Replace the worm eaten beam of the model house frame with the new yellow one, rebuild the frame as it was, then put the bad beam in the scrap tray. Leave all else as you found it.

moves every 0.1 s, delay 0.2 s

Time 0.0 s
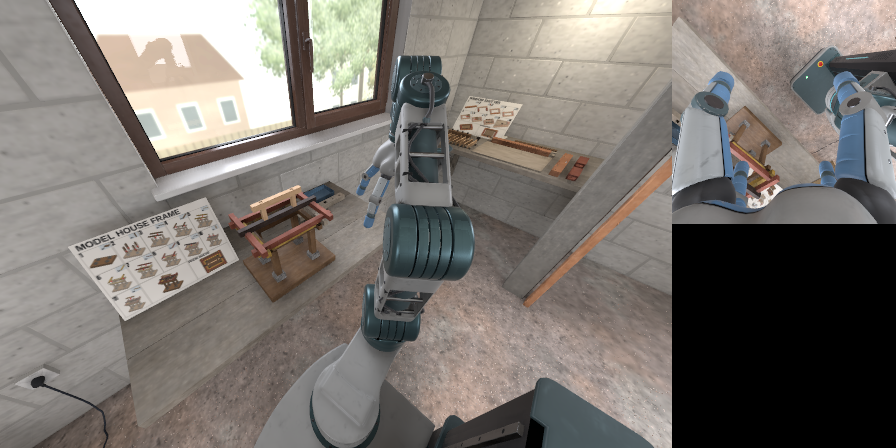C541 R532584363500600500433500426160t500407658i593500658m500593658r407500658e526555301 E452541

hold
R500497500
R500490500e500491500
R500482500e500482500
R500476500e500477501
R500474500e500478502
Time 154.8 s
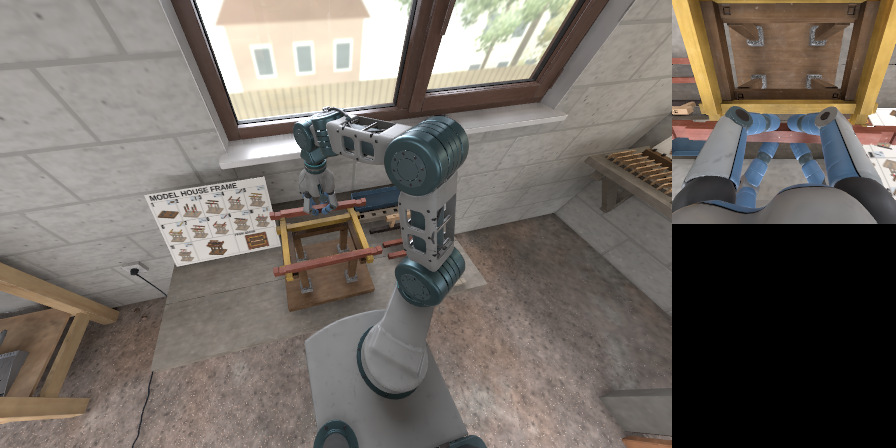C552 R484639373500600500415500552028t500479656i520500656m500526656r476500657e532555324 E486552

R498502499i492498497m499492497r514498494
Ri492498496m499492497r514498493
Ri492498496m499492497r514498493
Ri492498496m499493497r514498493
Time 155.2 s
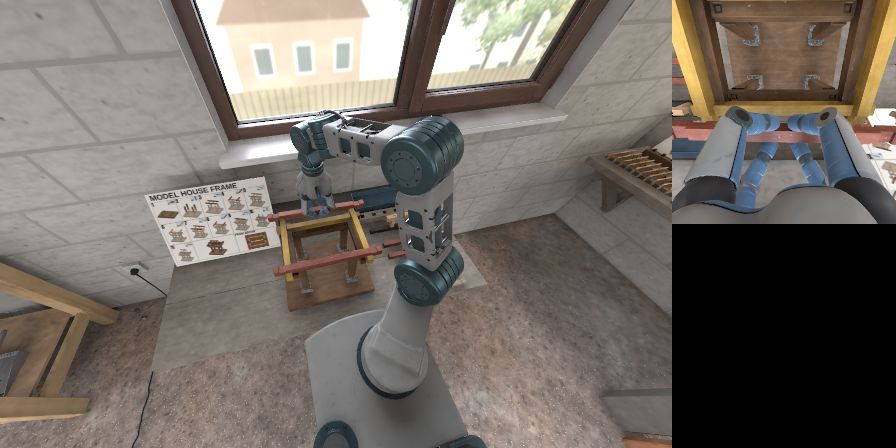C552 R482640373500600500415500552028t500479656i520500656m500526656r476500657e531555324 E486552

Ri492498496m499493497r514498493
Ri492498496m499493497r514498494
Ri492498497m499493497r514498494
Ri492498497m499493497r514498494
Ri493498496m499493497r514498493
Ri492498496m499493497r514498493
R500500500i492498496m499493497r514498493
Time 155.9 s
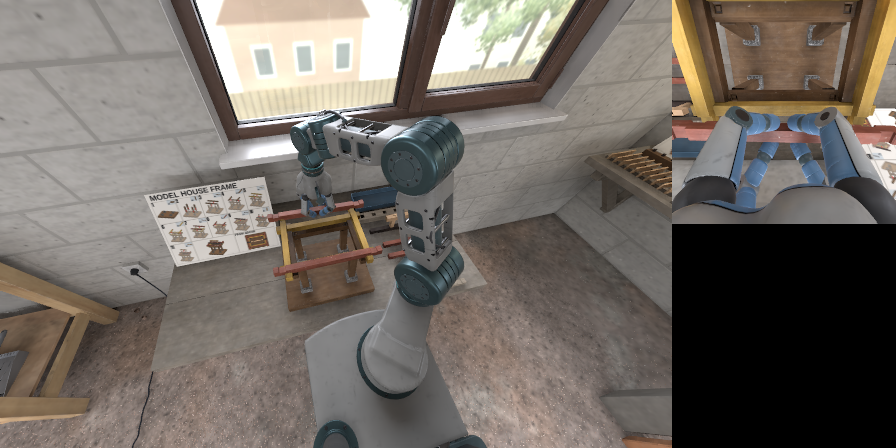C552 R482640373500600500415500552028t500479656i520500656m500526656r476500656e531555324 E486552

R501501500500499500500i492498497m499493497r514498494
R501502499500498500500i493498497m499493497r514498494
R501503499500498500500i493498497m499493498r514498494
R501503499500498500500i492498497m499493498r514498494
R502503499i492497496m499493497r514498493
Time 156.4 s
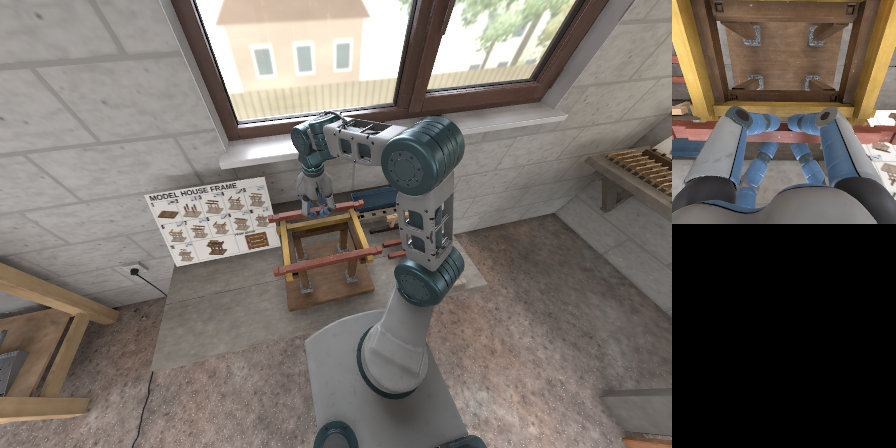C552 R483641373500600500414500550028t500479656i520500656m500526656r476500657e531555324 E486552

Ri492497497m499493497r514498494
R501501500i492497497m499493497r514497494
Ri493497497m499493497r514497494
Ri492497496m499493497r514497493
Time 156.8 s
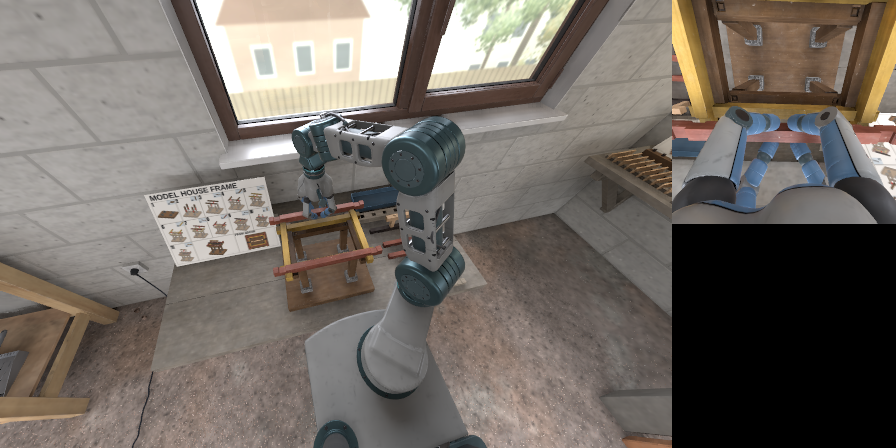C552 R483642373500600500413500550028t500479656i520500656m500526656r476500657e532555324 E486552

Ri492497496m499493497r514497493
Ri493497496m499493497r514497493
Ri493497497m499493497r514497494
Ri493497497m499493497r514497494
Ri493497497m499493497r514497494
Ri492497497r514497494
Ri492497497r514497494
Ri493497497r514497494
R499501499i493497496m499493497r514497493
Ri493497496m499493497r514497493
R500501499i493497497m499493498r514497494
R500502499i493497497m499493498r514497494
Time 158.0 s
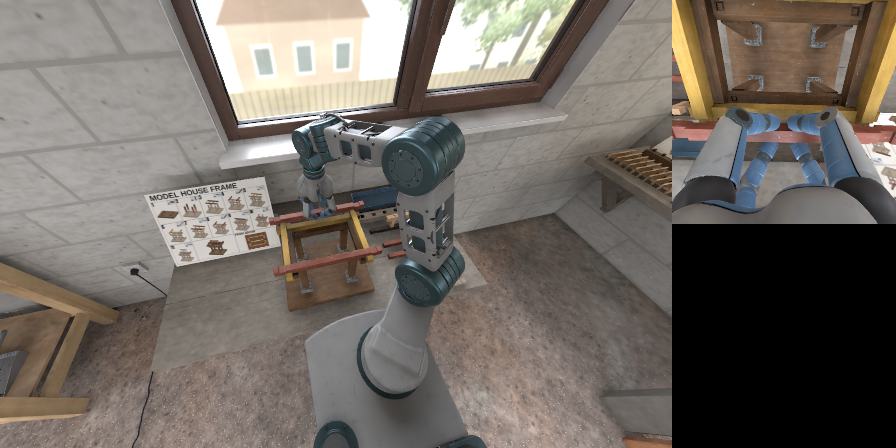C552 R483642372500600500413500550028t500479656i520500656m500526656r476500656e531555324 E486552

R500502500i493497497m499493498r514497494
R500503500i493497497m499493497r514497494
R500503500i493497497m499493497r514497493
R500504500i493497497m499493497r514497493
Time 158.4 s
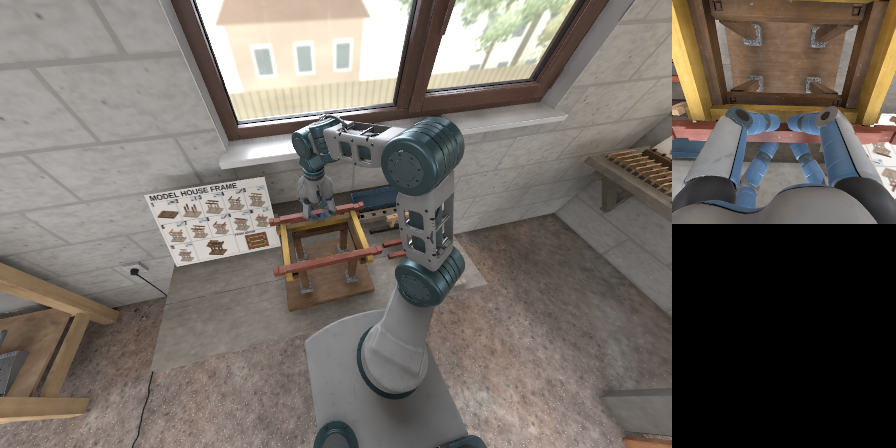C552 R483643372500600500413500550028t500479656i520500656m500526656r476500657e531555324 E486552

R500503500500499500500i493497497m499494497r514497493
R500502500i493497497m499494497r514497494
R500502500i493497497m499493497r514497494
R500502499i493497497r514497494
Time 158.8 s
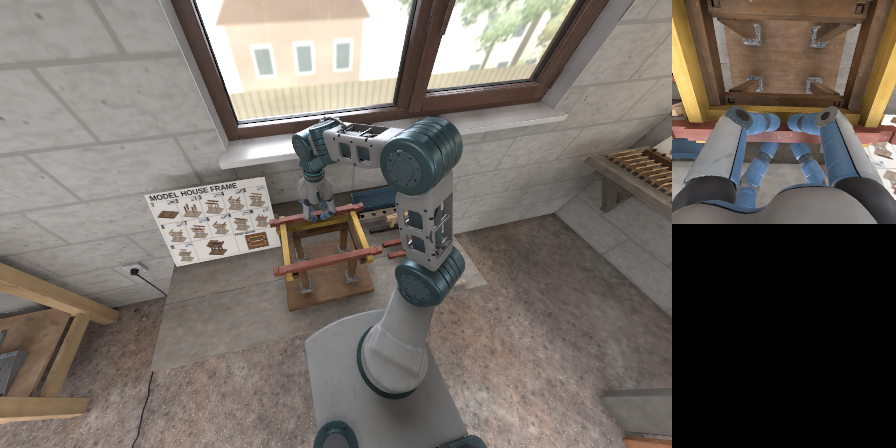C552 R483645372500600500413500549028t500479656i520500656m500526656r476500656e531555324 E486552

R500502499i493497497m499493498r514497494
Ri493497497m499493498r514497494
Ri493497497m499493497r514497493
R501502500i493497497m499493497r514497493
Ri493497497m499494497r514497493
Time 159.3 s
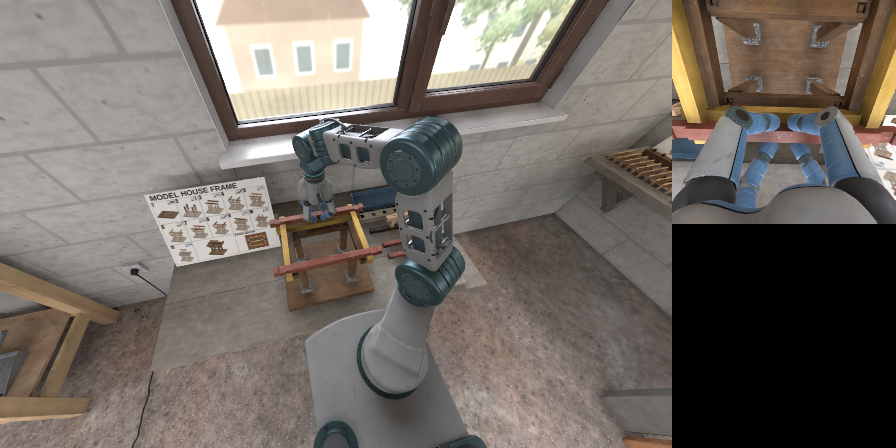C552 R483645372500600500413500549029t500479656i520500656m500527656r476500656e531555324 E486552

Ri493497497r514497494
Ri493497497m499494498r514497494
Ri493497497r514497494
Rt500506498i495497498m499495498r511497495
Rt500502499i498499499m500498499r504499498
Rt500499500i501500500m500501500r499500500
Rt500497500i503500500m500503500r497500500
Rt500495500i505500500m500505500r495500500
Rt500482500i519500500m500517500r485500500
Rt500481501i517500501m500518501r483500500
Rt500488501m500510501r490500501
Rt500497501m500499501r498500501
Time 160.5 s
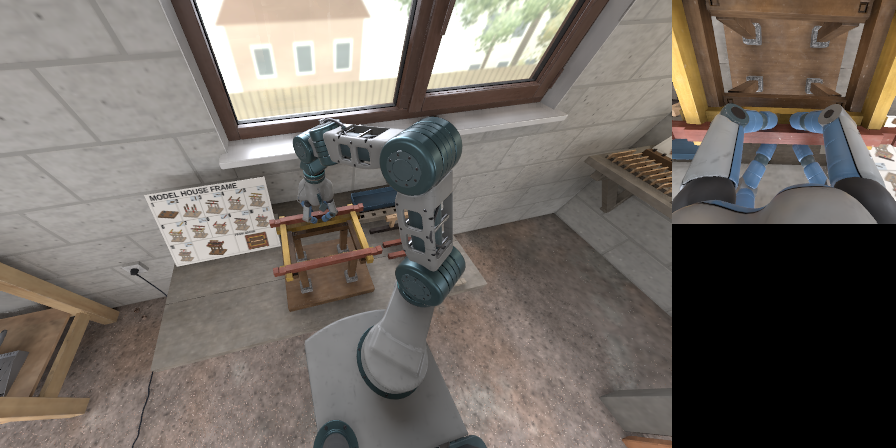C552 R483646372500600500413500549052t500467657i531500656m500537656r466500657e531556324 E486552

hold
Rt500501500r501500500
hold
hold
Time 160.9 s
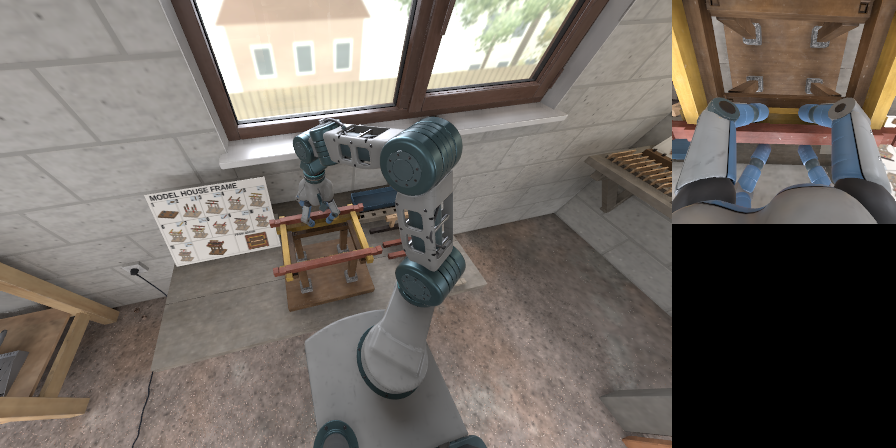C552 R483646372500600500413500549062t500460658i539500657m500540657r460500658e531556324 E486552

R500495500
R500490500
R499482500
R502476500
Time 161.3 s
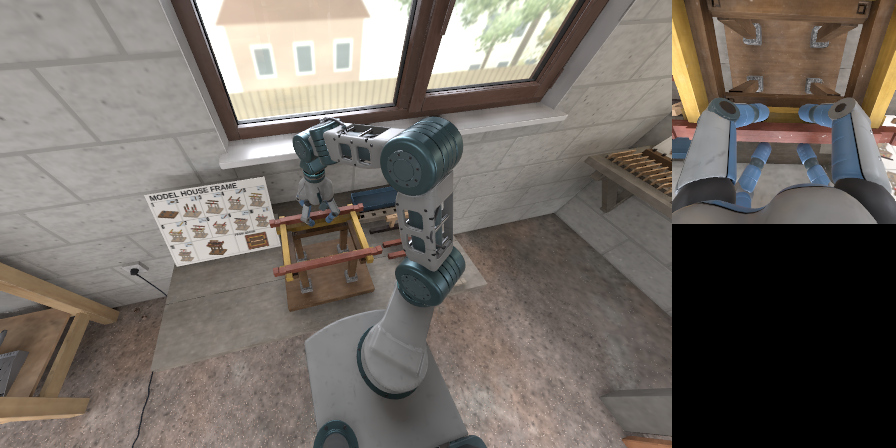C552 R483644372500600500413500549061t500460657i539500657m500540657r460500657e531555324 E486552

R516473500
R532476499
R545484498
R552492497
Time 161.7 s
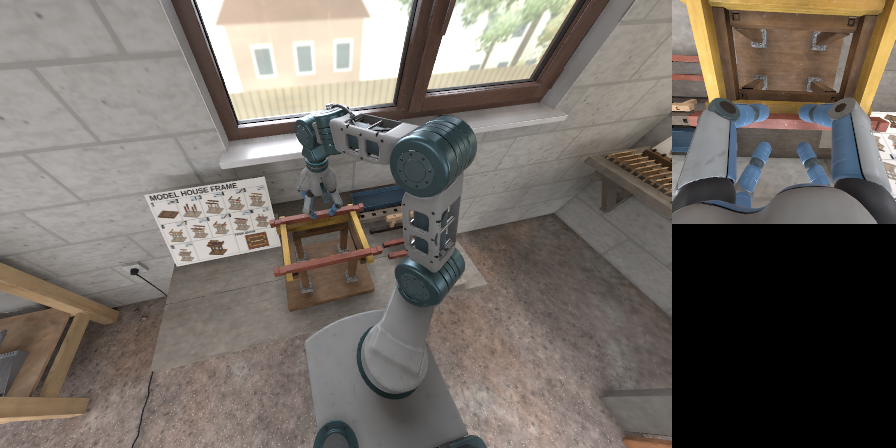C552 R490633372500600500413500549061t500460657i539500657m500540657r460500657e537553320 E486552

R554497497499501500500
R554500496
R554501498
R555500500500501499500
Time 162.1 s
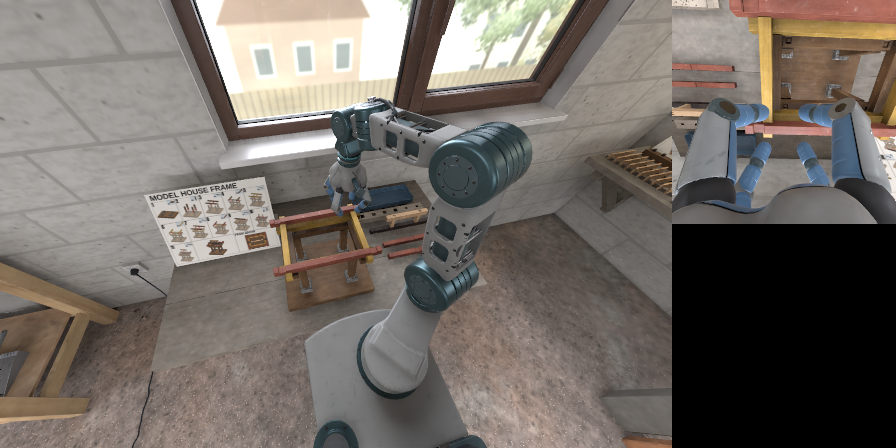C552 R512631371499600500413499550061t500460657i539500657m500540657r460500657e550551311 E486552

R556499502
R556499503500501499500
R554500501
R553502500500501499500e517500491
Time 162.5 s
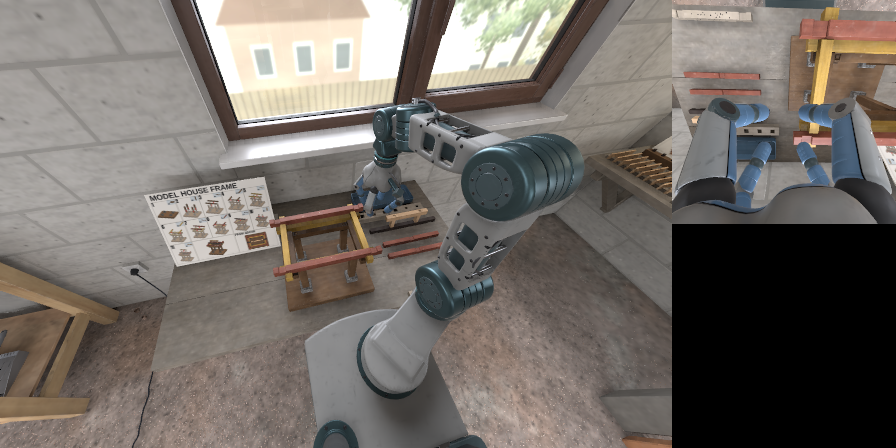C552 R536631371499600500414500550061t500460657i539500657m500540657r460500657e558550304 E486552

R552508499
R551516499500501500500
R544528501
R536538502500501499500
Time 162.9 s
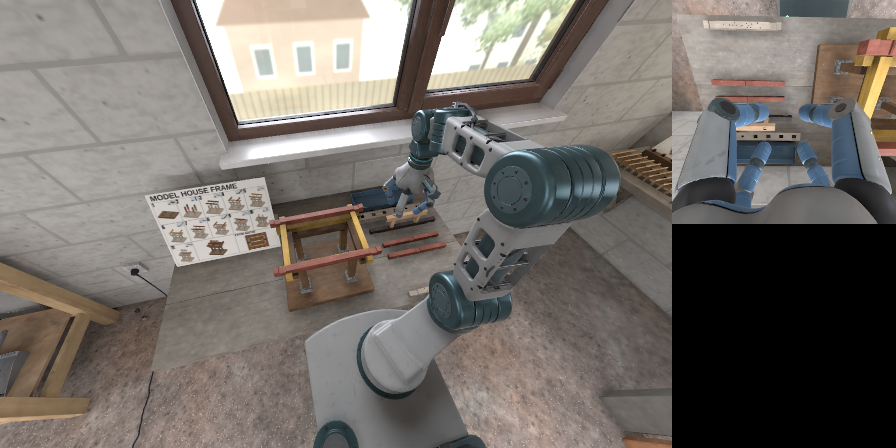C552 R558635371499600500414500551061t500460657i539500657m500540657r460500657e564551302 E486552

R531545503
R527547504501501499500
R525546504
R523544504
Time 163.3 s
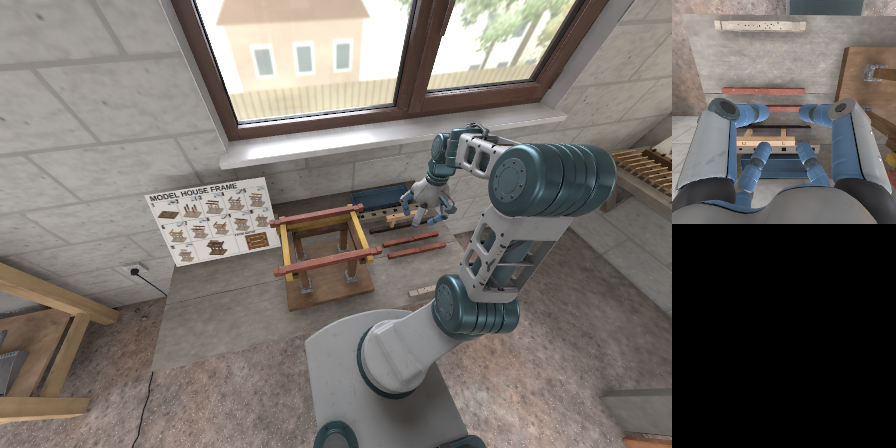C552 R572653372500600499415500552061t500460657i539500657m500540657r460500657e568554309 E486552

R520543504
R517543503
R513540502
R510536501
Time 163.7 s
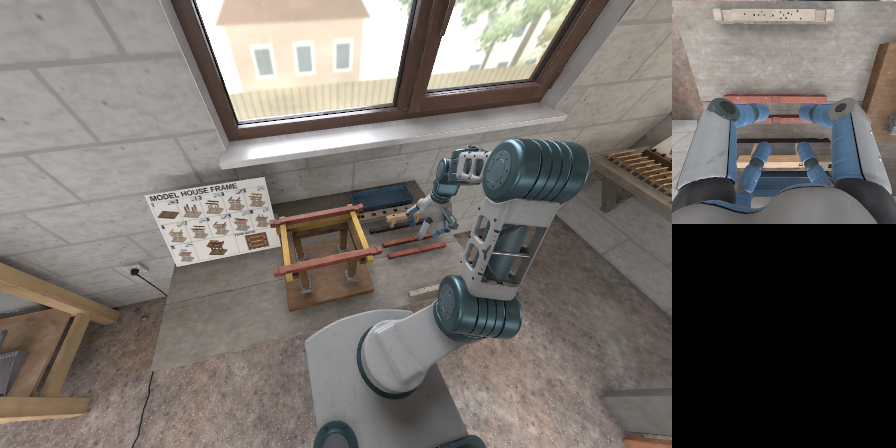C552 R581671373500600499415500552061t500460657i539500657m500540657r460500657e573559319 E486552

R507534501e508517517
R505533501
R502531501
R499528502
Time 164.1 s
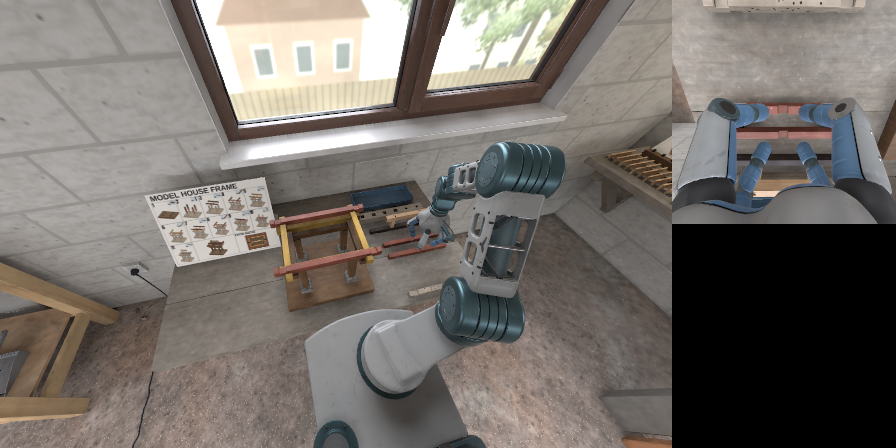C552 R584687374500600500415500552061t500460657i539500657m500540657r460500657e576567328 E486552

R499524500
R500521499
R500518499
R499516500
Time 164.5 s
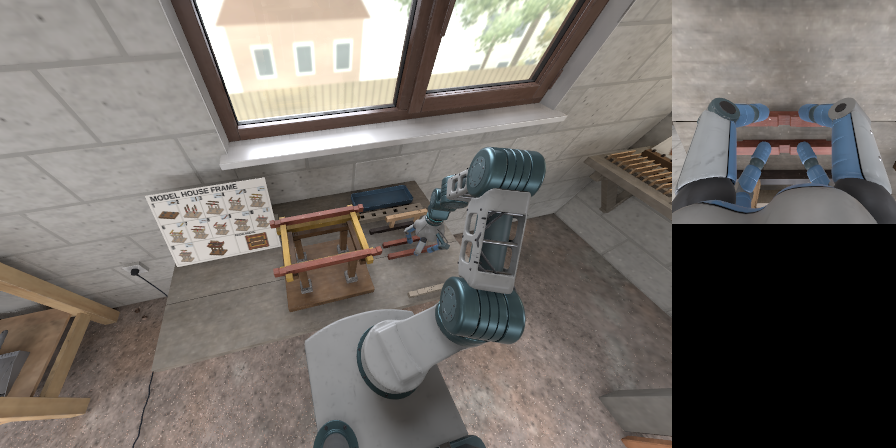C552 R585698374500600500415500552061t500460657i539500657m500540657r460500657e577573334 E486552

R500512499
R500510499
R500507500
R499505500
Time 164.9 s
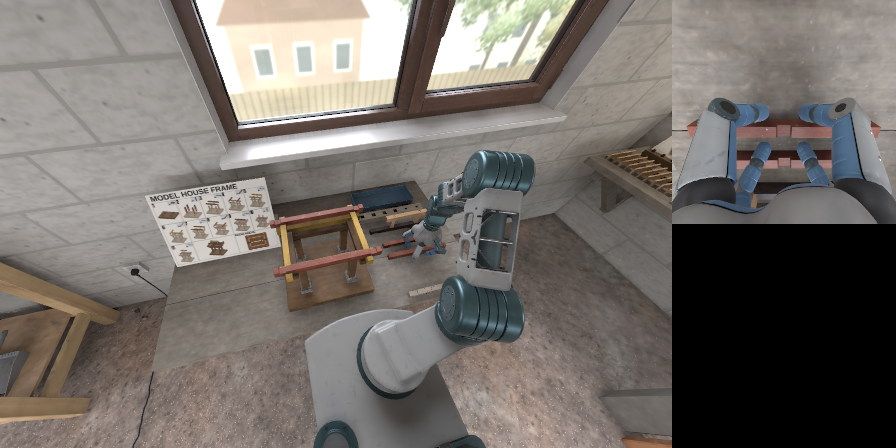C552 R584704373500600500415500552061t500460657i539500657m500540657r460500657e578576337 E486552

R499502500
hold
hold
Rt500505500i496500500m500495500r505500500
hold
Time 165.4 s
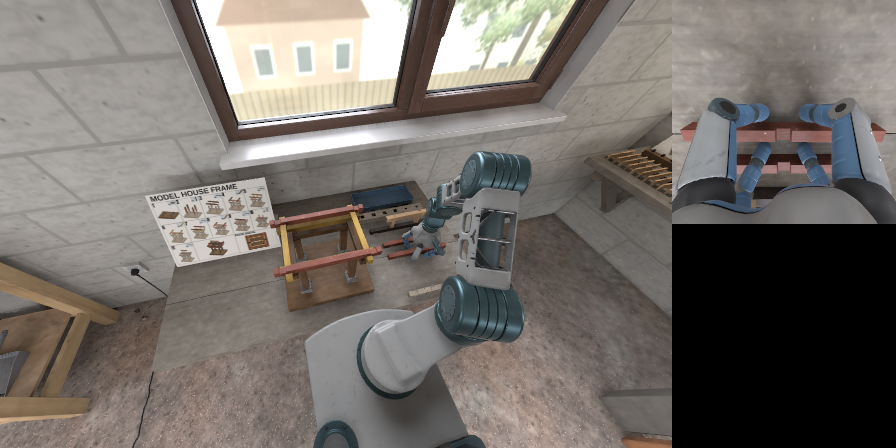C552 R584705373500600500415500552061t500460657i539500657m500540657r460500657e577577338 E486552

Rt500505500i496500500m500495500r505500500
Rt500505500i496500500m500495500r505500500
Rt500505500i496500500m500495500r505500500
Rt500505500i496500500m500495500r505500500
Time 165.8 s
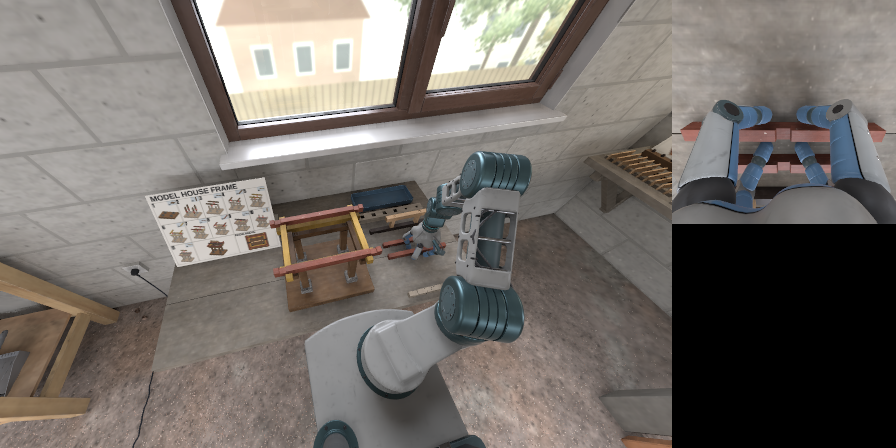C552 R584705373500600500415500552049t500466657i535500657m500534657r466500657e577577338 E486552

Rt500505500i496500500m500495500r505500500
Rt500505500i496500500m500495500r505500500
Rt500505500i496500500m500495500r505500500
Rt500505500i496500500m500495500r505500500
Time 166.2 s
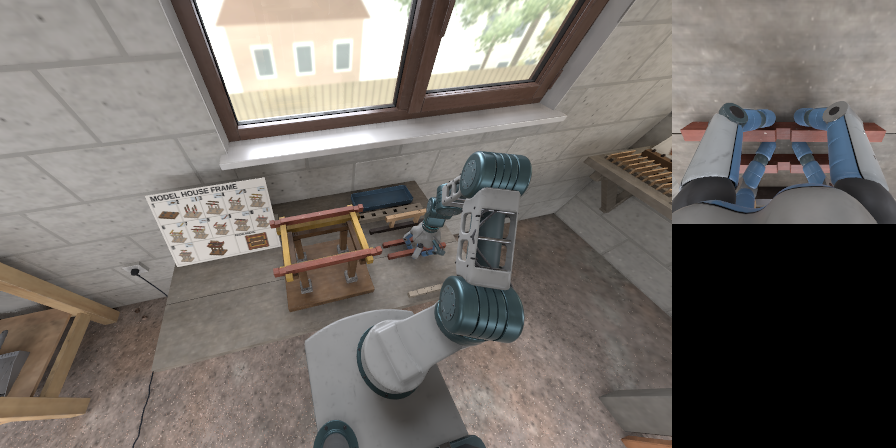C552 R584705373500600500415500552036t500473657i530500657m500528657r472500657e577577338 E486552

Rt500505500i496500500m500495500r505500500
Rt500500499i496500501m500501500r501500500
Rt500499500i496500501m500501500
Ri496500500
